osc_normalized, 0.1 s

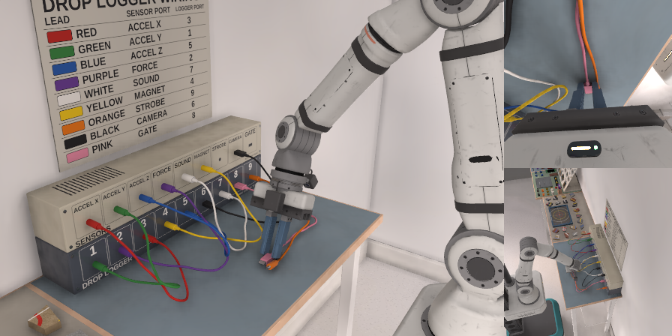R 416 89 838, -2 42 -91, -100 -3 1, 15. Camera -14 752 1340, 54 -75 -39, -81 -58 0

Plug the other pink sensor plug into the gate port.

[0.000, 0.000, 0.000, 0.000, 0.000, 0.000, 1.00]
